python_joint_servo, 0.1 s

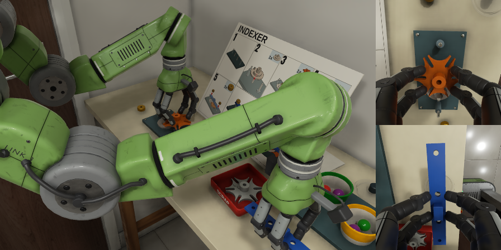R joints 28 -23 59 75 123 144 -86, 398 -369 96, 0 0 -100, -100 0 0, 18, tips 18 -17 145, 18 16 145, -18 17 145, -18 -17 145. L joints -14 11 8 94 120 148 134, 484 91 65, 0 0 -100, -100 1 0, 37, tips 19 26 146, 18 -27 147, -18 -26 147, -18 27 147. Torso joints 818. Base. Camera 63 -575 569, 47 68 -56, 82 -58 -1
right.servo_j([0.495, -0.401, 1.023, 1.315, 2.141, 2.519, -1.493])
right.gripper.move(0.018)
right.move_thumb(0.018, -0.017, 0.145)
right.move_index(0.018, 0.016, 0.145)
right.move_middle(-0.018, 0.017, 0.145)
right.move_ring(-0.018, -0.017, 0.145)
left.servo_j([-0.253, 0.194, 0.135, 1.642, 2.091, 2.590, 2.335])
left.gripper.move(0.037)
left.move_thumb(0.019, 0.026, 0.146)
left.move_index(0.018, -0.027, 0.147)
left.move_middle(-0.018, -0.026, 0.147)
left.move_ring(-0.018, 0.027, 0.147)
torso.move(0.818)
base.move(0.000, 0.000, 0.000)

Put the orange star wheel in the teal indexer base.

right.servo_j([0.494, -0.400, 1.022, 1.314, 2.141, 2.519, -1.493])
right.gripper.move(0.003)
right.move_thumb(0.018, 0.001, 0.137)
right.move_index(0.018, -0.012, 0.131)
right.move_middle(-0.018, -0.009, 0.133)
right.move_ring(-0.018, 0.012, 0.130)
left.servo_j([-0.253, 0.198, 0.122, 1.640, 2.113, 2.562, 2.357])
left.gripper.move(0.022)
left.move_thumb(0.018, 0.016, 0.143)
left.move_index(0.018, -0.012, 0.142)
left.move_middle(-0.018, -0.012, 0.143)
left.move_ring(-0.018, 0.011, 0.142)
